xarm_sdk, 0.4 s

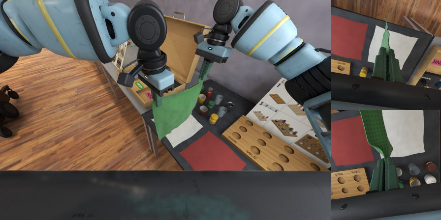R 526 -156 1168, -15 16 -98, 78 63 -2, 2. L 377 26 1164, 1 -4 -100, 78 63 -2, 2. Base. Head 0 49. Camera 112 0 1424, 66 0 -75, 0 -100 0
right.set_servo_cartesian([526.5, -156.4, 1168.1, -178.9, -12.7, 128.9])
right.set_gripper_position(15)
left.set_servo_cartesian([376.5, 26.2, 1163.8, -178.9, 2.0, 129.0])
left.set_gripper_position(15)
base.move(0.0, 0.0, 0.0)
head.move(0.1, 48.7)

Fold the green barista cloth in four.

right.set_servo_cartesian([526.1, -156.9, 1126.2, -178.5, -12.3, 128.9])
right.set_gripper_position(1)
left.set_servo_cartesian([376.6, 26.9, 1121.0, -178.8, 1.9, 128.8])
left.set_gripper_position(8)
base.move(0.2, 0.0, 0.0)
